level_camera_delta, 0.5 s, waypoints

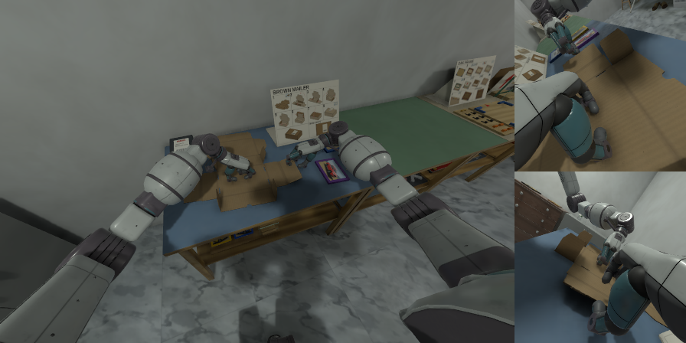R 178 613 581, -44 89 -11, -87 -46 -20, 23, tips 25 29 134, 25 89 135, 8 55 93. L -80 647 524, 0 100 0, -97 0 -22, 17, tips 24 -31 131, 26 -84 132, 9 -54 91. Base. Head -13 48. Camera 647, 0 75 66, 100 0 0

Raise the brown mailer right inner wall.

R468486494500500499501t499499500m500500500 L499510499500500500505t500503502i499496503m500500499 B500500500 E500500
